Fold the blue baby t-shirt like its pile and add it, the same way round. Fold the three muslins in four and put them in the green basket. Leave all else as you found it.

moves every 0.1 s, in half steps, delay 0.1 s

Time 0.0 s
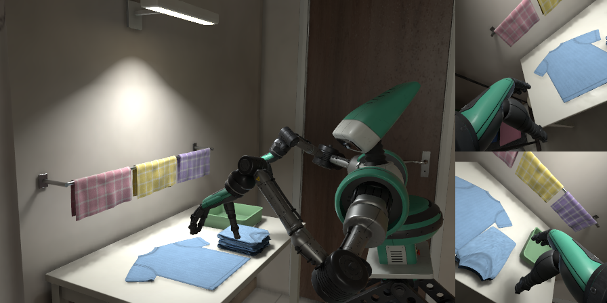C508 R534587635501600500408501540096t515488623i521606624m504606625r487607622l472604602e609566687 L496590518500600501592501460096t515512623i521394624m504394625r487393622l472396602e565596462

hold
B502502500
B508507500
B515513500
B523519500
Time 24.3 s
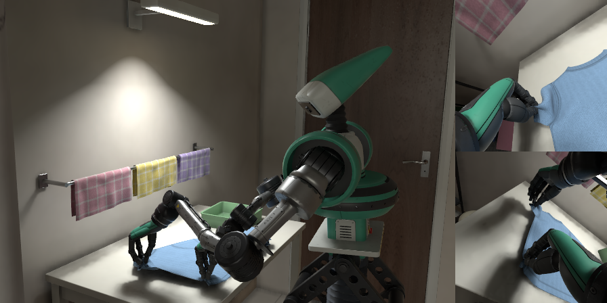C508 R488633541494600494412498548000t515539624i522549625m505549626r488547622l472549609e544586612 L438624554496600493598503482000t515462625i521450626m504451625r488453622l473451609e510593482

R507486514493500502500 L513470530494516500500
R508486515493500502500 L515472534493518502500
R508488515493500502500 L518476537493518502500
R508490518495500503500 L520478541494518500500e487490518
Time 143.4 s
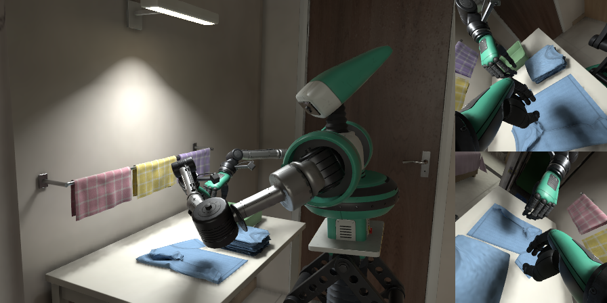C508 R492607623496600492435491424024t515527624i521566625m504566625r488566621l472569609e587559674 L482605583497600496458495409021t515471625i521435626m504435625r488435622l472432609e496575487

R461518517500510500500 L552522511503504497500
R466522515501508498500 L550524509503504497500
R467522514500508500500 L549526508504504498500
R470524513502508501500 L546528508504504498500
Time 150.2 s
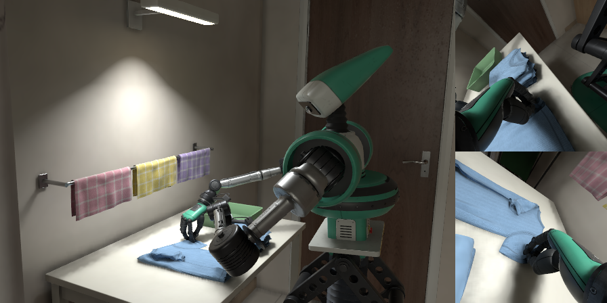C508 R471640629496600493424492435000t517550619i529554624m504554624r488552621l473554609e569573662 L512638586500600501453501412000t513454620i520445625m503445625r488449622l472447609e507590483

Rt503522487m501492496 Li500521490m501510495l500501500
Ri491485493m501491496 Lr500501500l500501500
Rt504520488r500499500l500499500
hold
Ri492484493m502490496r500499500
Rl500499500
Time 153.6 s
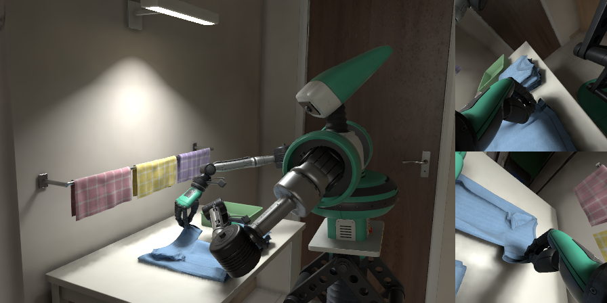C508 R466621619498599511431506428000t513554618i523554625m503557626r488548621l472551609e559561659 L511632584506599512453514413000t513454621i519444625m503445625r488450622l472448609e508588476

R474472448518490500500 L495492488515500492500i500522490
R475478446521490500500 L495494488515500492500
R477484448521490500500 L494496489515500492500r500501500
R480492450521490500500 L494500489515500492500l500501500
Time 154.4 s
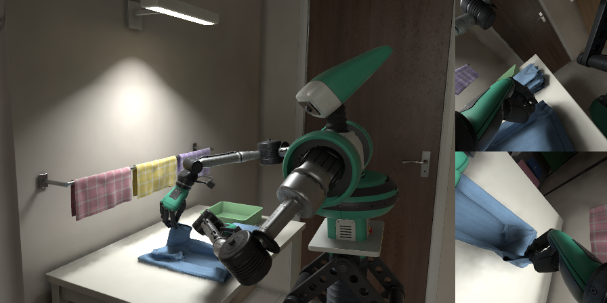C508 R457616601496593536441527424000t513555618i523554625m503557626r488548621l472551609e543555644 L509630581517593531455535418000t514453621i522446625m503446625r488451622l472449609e513588468

R487520470518490500500 L497504492511500494500
R488520474517490499500t506519488 L495504493512500495500
R490520475514492499500 L498504493511500494500t506473484i497521490r500501500l500501500
R492522479513494498500 L500504494511500494500
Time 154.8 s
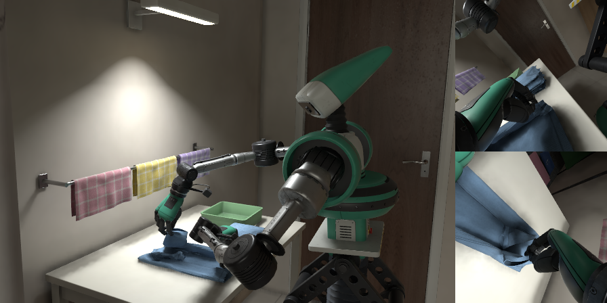C508 R453621595494587549448539424000t513555618i523554626m503558627r488548621l472551609e537555632 L508631579521589540457545422000t514453621i522445625m503446625r488451622l472449609e517590466

R493522483511494499500 L500504494510500495500i497522490
R495520485508496499500 L498506496508500497500m502511495
R496520486508496499500 L498506496508500497500
R496520489508496499500 L498506496507500495500t506472484
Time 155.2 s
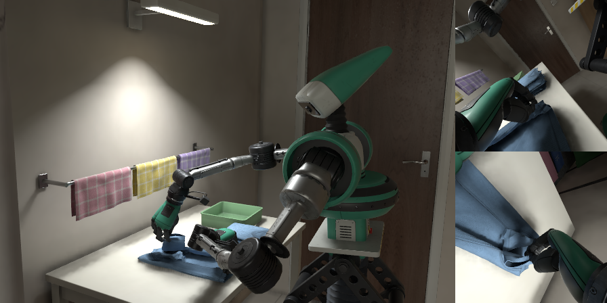C508 R452625592493584554451545425000t513555618i523554626m503558627r488548621l472551609e535556626 L507632578524586545459551424000t514453621i522446626m503446625r488452622l472450609e518591465

R497518492508496499500 L498506496507500495500
R498516493 L500506497505500497500m501511494r500501500
R500514494503498500500e499516486 L500504497504500498500
R500508497503498500500e501514490 L498502499
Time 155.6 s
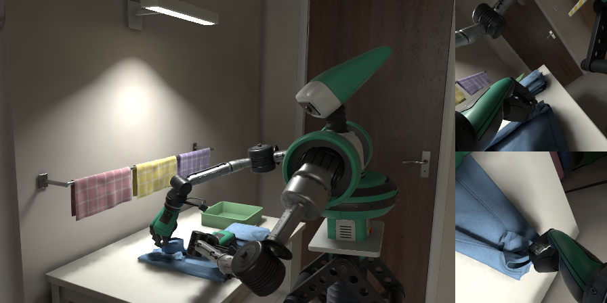C508 R451629590493581559453549427000t513555618i523554626m503559627r488548621l472551609e534558621 L507633577526583549461556427000t514453621i522446626m504446625r488452622l472450609e520593465

Re500506494 L500500500t506472483m500512494
hold
hold
R497502495 L498502499i497522489
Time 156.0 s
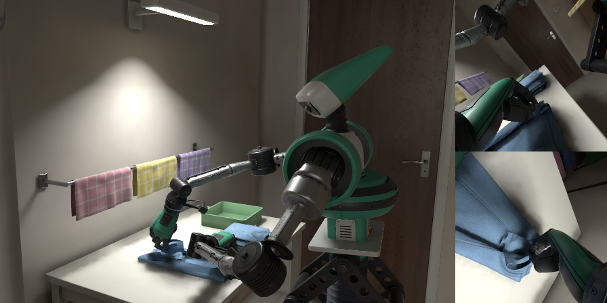C508 R451630590493580559453550427000t513555618i523554626m503559627r488548621l472551609e534560620 L507633577526582550461557427000t514453621i522446626m503446625r488453622l472450609e521593465

R494506489 L500504497
R493506486 L500506497
R496504489 L500504497
R498502493 L498502499
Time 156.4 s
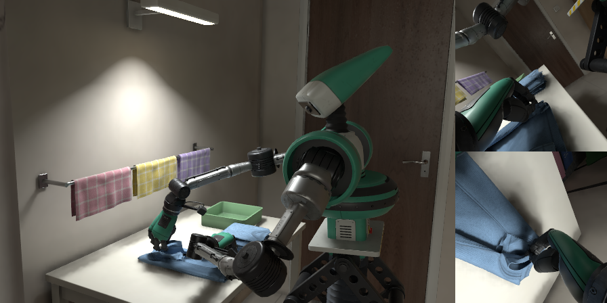C508 R450631588493580559453550427000t513555618i523554626m503559627r488548621l472551609e534560617 L507634577526583550461556427000t514453621i522446626m503446625r488453622l472450609e521593465

hold
hold
hold
Rt506515491i497481491m502486493r500501500l500501500 Lt506475486i497520491m502510495r500499500l500499500
Rt504500500i498492496m501493496r500507501l499506501 Lt503491495i498509495m502502497r500493500l499494501
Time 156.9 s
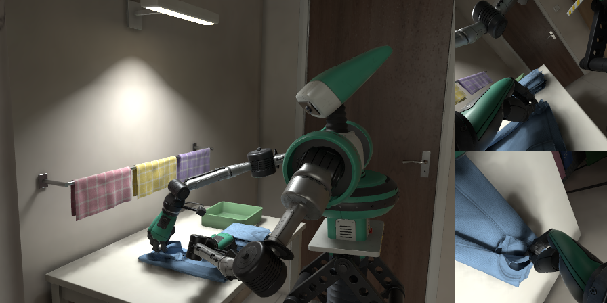C508 R450631587492580559453550427000t513555618i523554626m503559627r488548621l472551609e534560616 L507634577526583550461557427000t514453621i522446626m503446625r488453622l472450609e521593465

Rt502482506i499504499m501501498r500511501l499509500 Lt502509502i498496499m501494499r500488500l500491500
Rt503476507i499508500m501503498r500514501l500509500 Lt501516503i499492500m500492500r500486500l501488500
Rt504472508i498508500m501502498r500508499l500506500 Lt502518504i499492500m500493500r500492499l501491500
Rr500504499l501506500 Lr500495500l500493500
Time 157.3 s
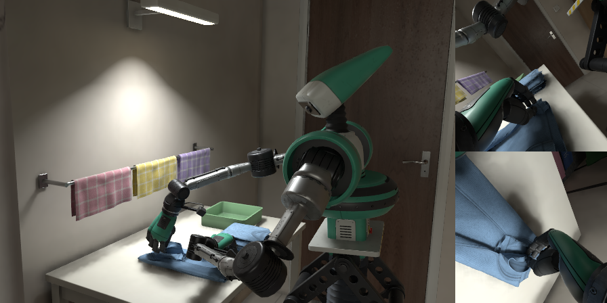C508 R450631587492580560453550427013t515534624i521562625m504562625r488562622l472561609e534560616 L507634577526582550461557427013t515466624i521439625m504438625r488439622l473438609e521593465

Rt500496501i500501500 Lt500503500i500498500m500499500l500497500
Rt499502500
Li500501500
R500498500497500500500t500502499 L501500498497500500500
R498496499496500502500 L500500497495500503500
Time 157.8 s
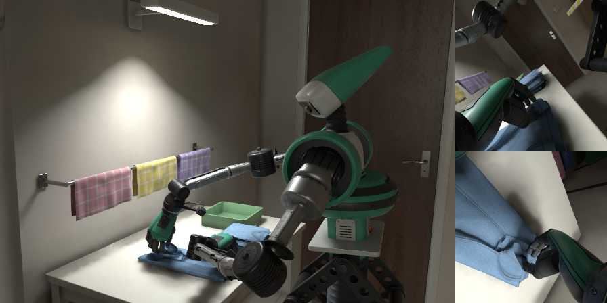C508 R450631587492580559453550427018t515531625i521563625m504563625r487563621l473565609e534560616 L507634577526583550461556427017t515469624i521437625m504437625r487437622l473435609e521593465

R497496495493500505500 L497498495490500505500
R495496490489500506500 L494496492486500507500
R494498489486500507500 L494498489485500508500e481476491
R493498486483500507500 L492498485484500510500
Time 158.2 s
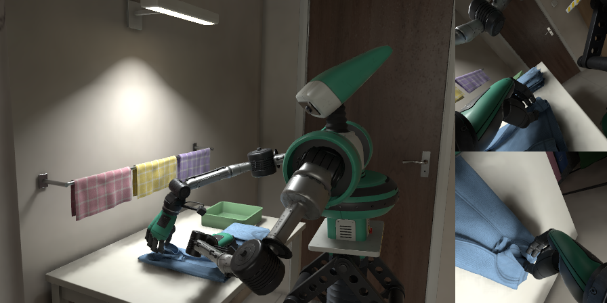C508 R449631586490583555452545425017t515531624i521563625m504563625r487563621l473565609e534561618 L506634575524586544459550424017t515469624i521438625m504437625r487437622l473435609e519591465

R493498483481500510500 L490498481481500510500
R492498482481500510500 L489496480482500508500
R489498482481500510500 L487498478484500510500
R489498480484500510500 L488498477488500508500
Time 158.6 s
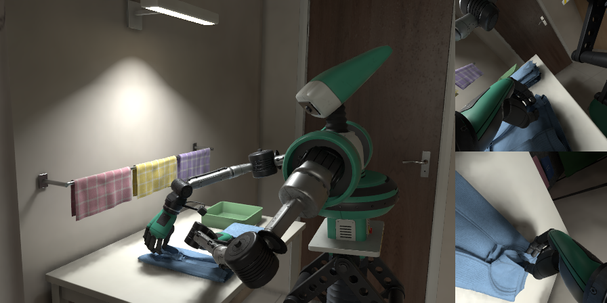C508 R447631582484589543449530419017t515531624i521563625m504563625r487563621l473565609e536563622 L503634571517593532456536418017t515469624i521438625m504437625r487437622l473435609e515585462

R490496481485500508500 L490496475490500505500
R492492482486500507500 L488492477
R492486485489500506500 L486486480
R495478490490500505500 L486482483
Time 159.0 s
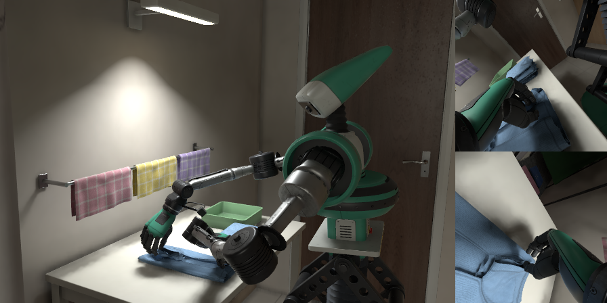C508 R445630578480592535448520417017t515531624i521563625m504563625r487563621l473565609e536564623 L501634566514595527455530416017t515469624i521438625m504437625r487437622l473435609e515583460

R500472497492500503500 L489480488497502500500
R503466505493500502500 L490478494496500502500
R508462509493500499500 L488474495496500502500
R508458512491500498500 L485472492496500502500
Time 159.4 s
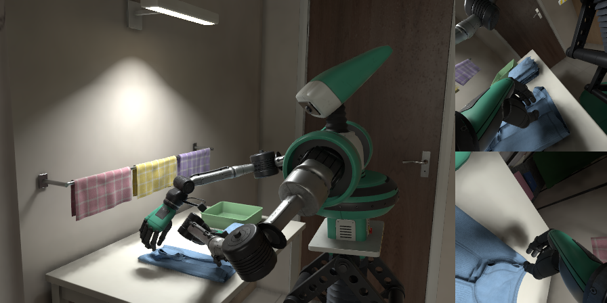C508 R444624577477593528447513416017t515531624i521563625m504563625r487563621l473565609e537563628 L498629564513596525455528416017t515469624i521438625m504437625r487437622l473435609e514580458

R508458515491502498500 L482470490496500502500
R510464519490502499500 L479468490496500502500
R514472523490502499500e512490537 L476470487496500502500
R519480527491500498500 L474472488496500505500
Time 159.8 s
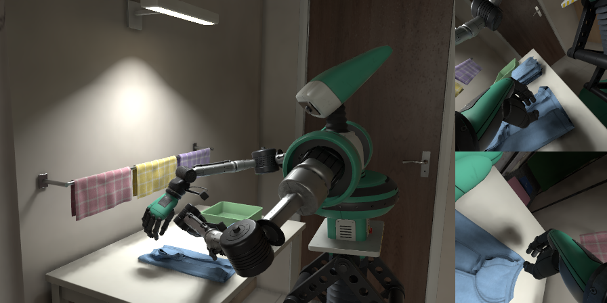C508 R446616580478595523447508416017t515531624i521563625m504563625r487563621l473565609e539562633 L495624562512597523454526415017t515469624i521438625m504437625r487437622l473435609e513578458

R521480531490500496500 L470472489496498505500
R522482535490502496500 L468472488495496503500
R525484541489502498500 L464472487495496503500
R530486545490502496500 L462474486495496506500
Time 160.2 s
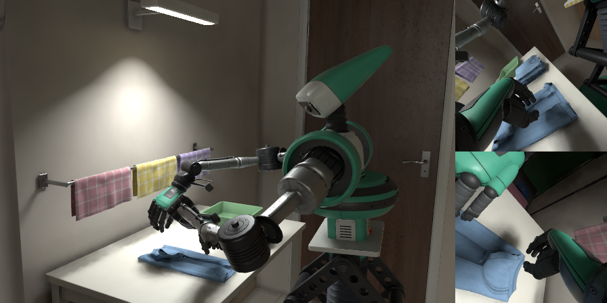C508 R450612586479596517446503416017t515531624i521563625m504563625r488563621l473565609e543561641 L488618559509598520455522414017t515469624i521438625m504437625r487437622l473435609e511575458

R532488549491502498500 L460476489496496507500
R533488550491502498500 L460478489496494507500
R535490552491502498500 L460480489498494506500
R535492552493502496500e540498543 L460484489496492505500
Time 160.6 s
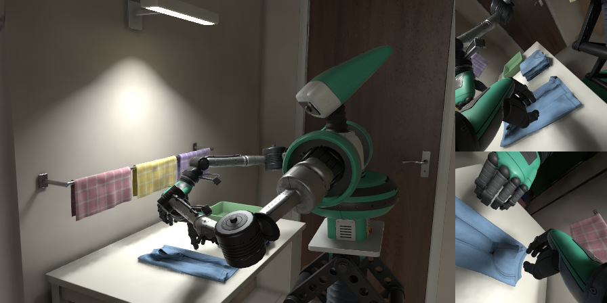C508 R457610595480598510445498417017t515531624i521563625m504563625r488563621l473565609e551563651 L480613556504598517457517412017t515469624i521438625m504437625r487437622l473435609e510573458

R533494550493502496500e540496540 L461486490496492505500
R533496547493502496500 L463488491498494506500
R531498546495502496500 L465490491499494507500
R528498541497502497500 L470494492498494506500
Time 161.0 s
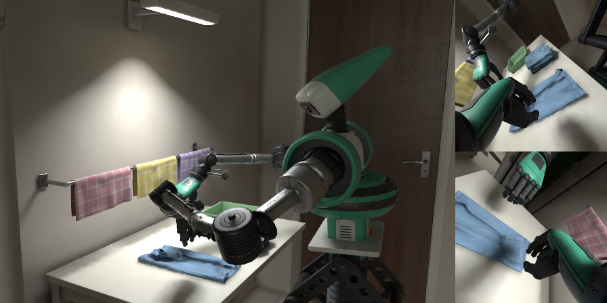C508 R464608605482598505444494418017t515531624i521563625m504563625r488563621l473565609e560563660 L471610554500599515461514409017t515469624i521438625m504437625r487437622l473435609e508572459

R525498535497502497500 L474496493498496506500
R517500526 L480496496
R508500515498500499500 L490498496499498502500
R503500503 Le500492497
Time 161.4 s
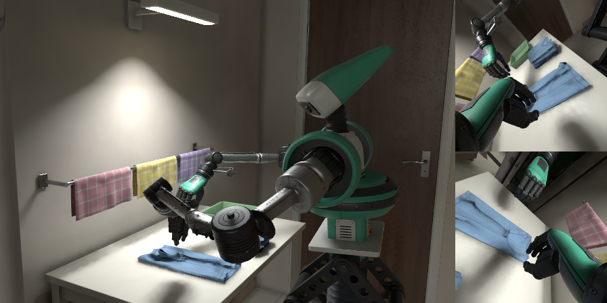C508 R470608613484599503443493418017t515531624i521563625m504563625r488563621l473565609e566563664 L465609553496599514463512408017t515469624i521438625m504437625r487437622l473435609e507571460

hold
hold
hold
hold
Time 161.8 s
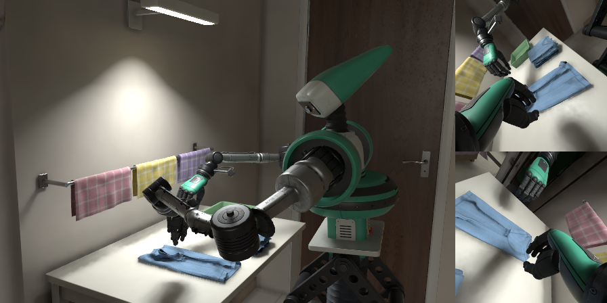C508 R470608613484599503443493418017t515531624i521563625m504563625r488563621l473565609e566563664 L465609553496599514464511408017t515469624i521438625m504437625r487437622l473435609e507570460

R511500494497504500500t500496500i500503500m500503500r500503500l500503500 L506500500501496498500t500503500i500496500m500497500r500496500l500496500
R522500484494510500500t500494500i500505500m500505500r500506500l500506500 L514500496503490497500t500506500i500494500m500494500r500494500l500494500
R530500478494514500500i500505500 L519500493504486498500t500505500m500495500
R534500476493516502500 L521500492504482498500
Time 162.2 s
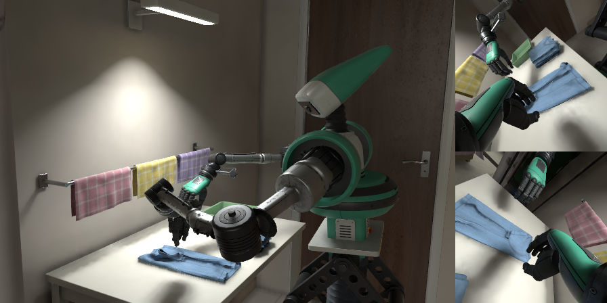C508 R473608610484599501438491422026t515526624i521567625m504567625r487568621l473570609e569563666 L468609552496599515469513406027t515474624i521432625m504432625r487432622l473430609e509569457

R536502473492518501500m500501500 L522502493503480497500
R539504473492520501500 L524502494504480495500
R542506470492522501500 L527504494505478497500
R545508467490524502500 L528508492505476497500
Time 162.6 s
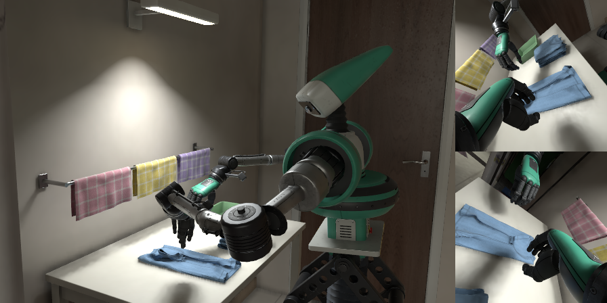C508 R480609605483599498429486431028t515525624i521568625m504568625r487569621l473571609e574564668 L472610551497599517482516403028t515475624i521432625m504432625r487431622l473429609e513567452

R544510464489526501500e526508510 L531510492504474495500
R544510464489526501500 L532510494505472494500
R543512463490528499500 L531512495505472494500
R543512463492528501500 L531514495504472495500
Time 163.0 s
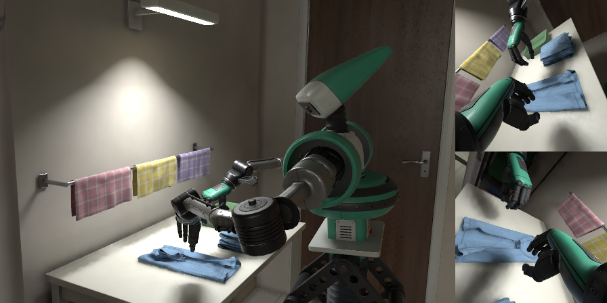C508 R489611598481598494417481447028t515525624i521568625m504568625r487569621l473571609e580566670 L478612550496598519502520402028t515475624i521432625m504432625r487431622l473429609e518561445

R541514462492530501500 L532516496504470495500
R540516463492530501500 L532516496505470497500
R537518463492530501500 L531516498504470495500
R535518466492530501500 L531516498504470495500
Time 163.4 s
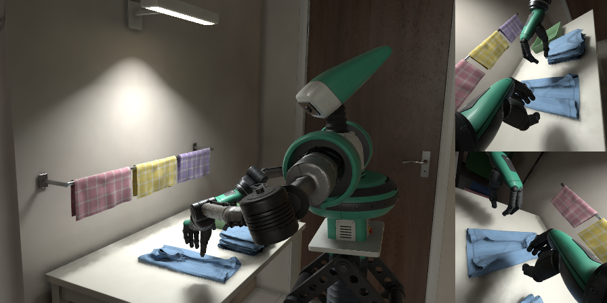C508 R499614589479597492407478470028t515525624i521568625m504568625r487569621l473571609e584576667 L485616549495598521526522406028t515475624i521432625m504432625r487431622l473429609e523553440

R530520468492528501500 L530520499505472494500
R526524470494528500500 L528520501504472495500
R523528470496526499500 L527522502504472495500
R522530472496526499500 L524526503503474497500
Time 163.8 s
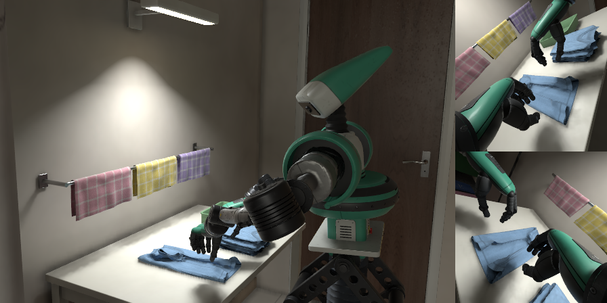C508 R504619582477597492403476490028t515525624i521568625m504568625r487569621l473571609e584585662 L491620549494597523545523414028t515475624i521432625m504432625r487431622l473429609e525552439

R520532475494524500500e496536468 L521528503503476497500
R517532478496522499500 L520528504503478497500
R513530479497520500500 L520526504503480497500
R511530481497518500500 L517524504503482497500
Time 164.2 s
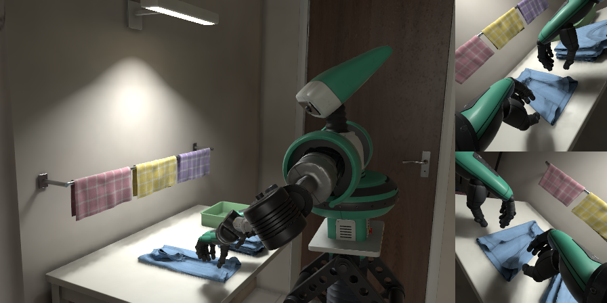C508 R507625578476597492403477505028t515525624i521568625m504568625r487569621l473571609e584591657 L495625549493597524558523422028t515475624i521432625m504432625r487431622l473429609e525555439

R510526482497516500500 L514522505501484498500
R508520488498514499500 L513518503501486498500
R505512494 L507510501
hold
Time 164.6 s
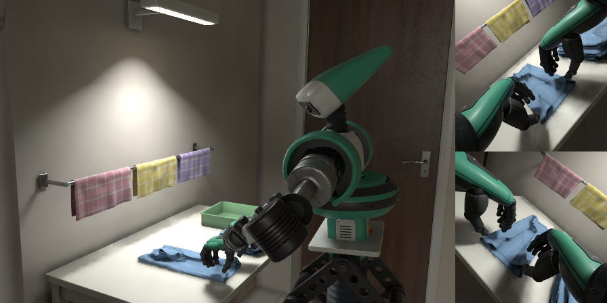C508 R509630575476597493404477517028t515525624i521568625m504568625r487569621l473571609e584597650 L498630550492597525566523429028t515475624i521432625m504432625r487431622l473429609e526562440

hold
R500500500
R500502500 L500502500
R503512497 L503510500
R507522495 L507520498
R507528495 L505526497
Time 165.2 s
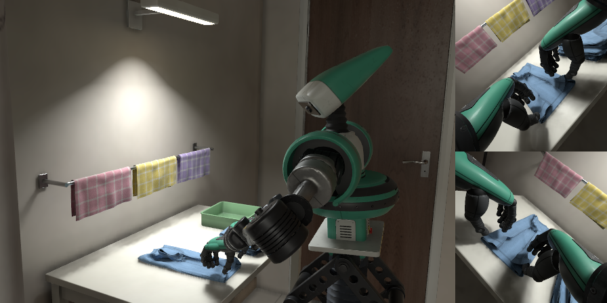C508 R510631575476597493404477516028t515525624i521568625m504568625r487569621l473571609e584598650 L498631550492597524566523429028t515475624i521432625m504432625r487431622l473429609e527562440

R504530498 L503526500
R502528501 L500522500
R500522503e502500501 L500520500
R500514500e499498502 L500514500
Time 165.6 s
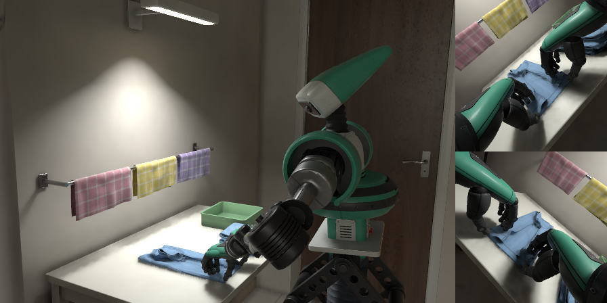C508 R510637574476597494404477516028t515525624i521568625m504568625r487569621l473571609e586599649 L499636550492597524566523429028t515475624i521432625m504432625r487431622l473429609e527566441

R500510500 L500510500
R500510500
hold
Rt500497501 Lt500502501
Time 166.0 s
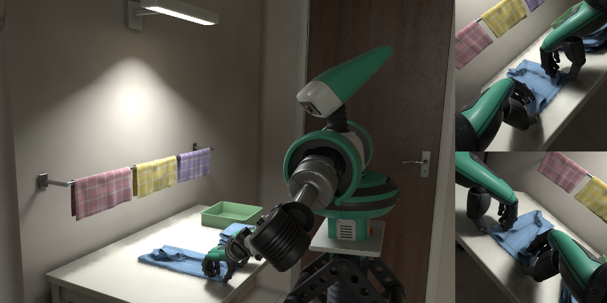C508 R511639574475597493404477516026t515527623i521568625m504568625r487569621l473571609e586599649 L499637550492597525566524429026t515473624i521432625m504432625r487431622l473429609e528567441

Lt501503501
Rt500499501i500497500m500497500r500498500l500497500 Lt500500501i500502500m500503500r500503500l500503500
R496508502t500502501i500495500m500495500r500495500l500495500 Lt500497501i500505500m500505500r500506500l500505500
Ri500495500m500495500l500495500 L496506502500498500500l500505500
R493508502t500503501i500495500m500495500r500495500l500495500 L495506503t500497500i500505500m500505500r500506500l500505500
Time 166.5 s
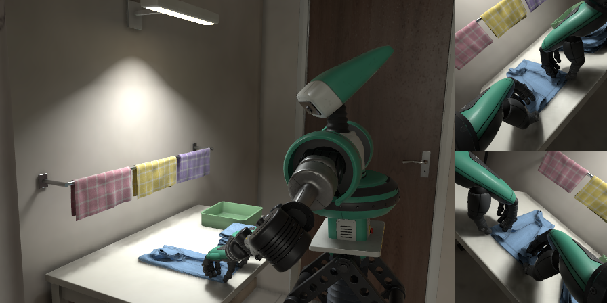C508 R511639574476597493404477516021t515529624i521565625m504565625r487566621l473567609e586599649 L499637550492597524566523429020t515470624i521435625m504435625r487435622l472433609e528567441

R493508502t500503500i500495500m500495500r500495500l500495500 L493506505t500497500i500505500m500505500r500506500l500506500
R493508502t500503500i500495500m500495500r500495500l500495500 L493506505i500505500m500505500r500506500l500506500
R493508502t500503500i500494500m500495500r500495500l500495500 Lt500498501i500505500m500505500r500506500l500506500
R493508502i500494500m500494500r500495500l500495500 L495504503t500498501i500505500m500506500r500506500l500506500
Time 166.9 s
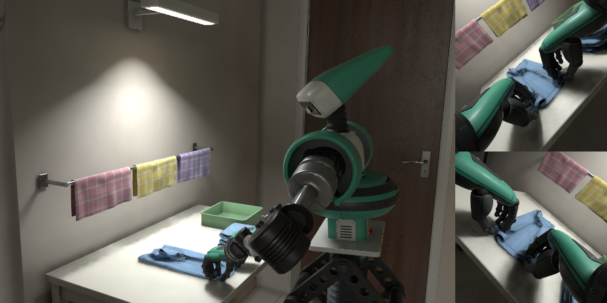C508 R510639574476597493404477516011t516533624i521559626m504559626r487560622l472561609e586599649 L498638551492597524567523429010t515466624i521441625m504440626r487442622l472440609e528568442

R495508503t499503501i500494500m500494500r500495500l500495500 L495506503t500498501i500505500m500506500r500506500l500506500
Ri500494500m500494500r500495500l500495500 Lt500496500i500506500m500506499r500506499l500506500
R497508503t499505500i500493499m500499499r500495500l500495500 Lt500495500i500506500m500507499r500506499l500506500
Rt499507499i500494498r500495500l500495500 Lt499495500i500507499m500507499
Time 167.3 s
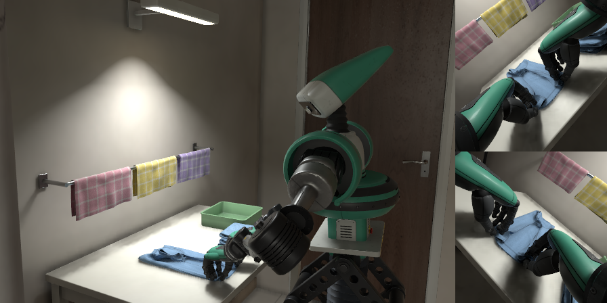C508 R509639574475597493404476516003t516535625i521552626m504555626r487553622l472554609e585599649 L498638551492597525567524429001t516462625i521447626m504446626r487451621l472448610e528569442

Rt499508499r500495500l500495500 Lt499494500i500506498m500502499r500502500
Rt501516494i499491496m500494498r500496500 Lt500489497i499508498m501505498
Rt503530486i498483492m501489496 Lt502474489i498515494m501509496
Rt505541477i497477488m501487494 L496508499t505462479i497522489m501512494
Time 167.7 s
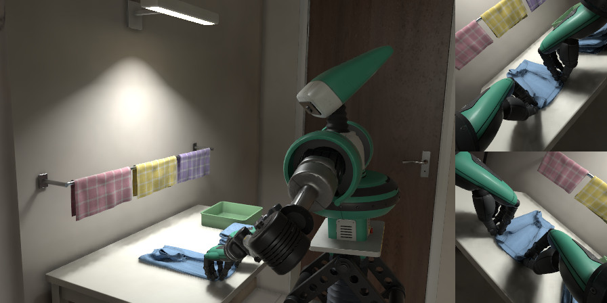C508 R509639574475597493404477516000t516537625i522550625m504554625r487548622l472549609e585599649 L498638551492597525567524429000t515460625i521448626m504447626r487453621l472451610e528569442

Rm501489495 Lt506460477i499525488m501513493
hold
Rt505537479
hold
hold
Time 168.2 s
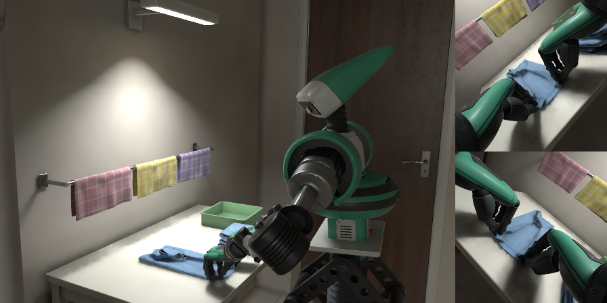C508 R509639574475597493404476516000t515540624i521551626m504551624r487547622l472549609e585599649 L498638551492597525566524429000t513456623i521449626m501449625r487453621l472451610e528569442

hold
R499494502500500497500 L497492497498500499500
R499482502 L496480499497500497500
R497474500498500496500 L496472502498500496500
R496472502t504531485i498479491m500493497 L496470502
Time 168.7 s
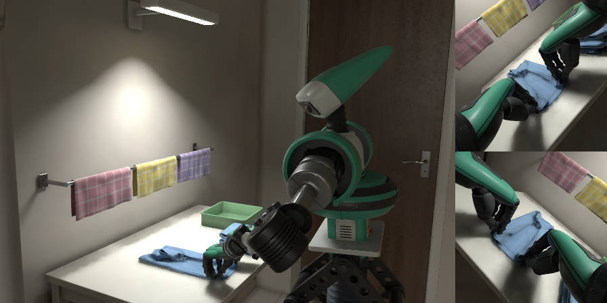C508 R509637575476597493404478516000t515540624i521551626m504551624r487547622l472549609e585599649 L497635551493597524567522429000t513455623i521449626m501449625r487453621l472451610e527567442

R496470502497500497500t503523490i498484493m500495498 L495468503500502497500
R495468503497500497500t502518494i499486495m500496499 L493468505498502496500
R492468506498500496500t502519493e483486507 L490468505
R488466508498498496500 L488466505498500496500
